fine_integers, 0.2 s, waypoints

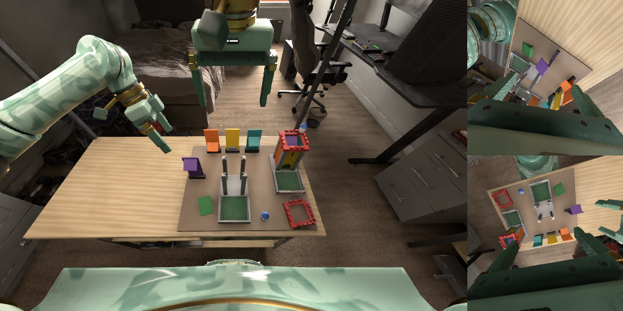R 413 1 403, 0 0 -100, 0 100 0, 110. L 456 198 249, -14 -33 -93, 93 28 -24, 110. Base. Head 0 53. Camera 134 0 586, 60 0 -80, 0 -100 0
41256,86,40330,2,31386,-55,11000,45556,19764,24896,17616,24473,-5490,11000,0,0,0,-9,9244

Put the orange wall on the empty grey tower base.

41219,89,40363,1,31384,-45,11000,46670,18368,25581,19247,23650,-3985,11000,7,28,3,11,9240
